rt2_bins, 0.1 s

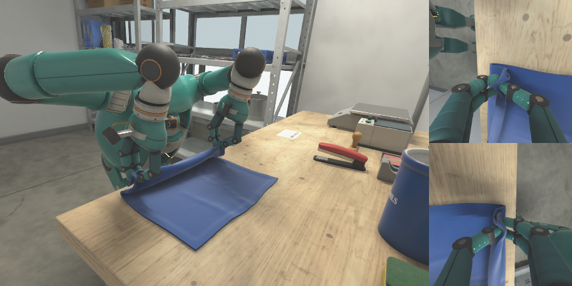R 451 -403 945, -28 0 -96, -96 0 28, 0, tips 0 -5 142, 12 10 146, -12 10 145. L 481 -145 959, -28 0 -96, 96 0 -28, 0, tips 0 6 142, 12 -10 145, -12 -9 145. Camera 830 -675 1191, -54 77 -34, 80 59 7

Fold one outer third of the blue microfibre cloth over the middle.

0 129 128 127 129 129 128 255 128 128 128 128 128 128 128 128 128 130 128 125 128 130 128 255 128 128 128 128 128 128 128 128 128
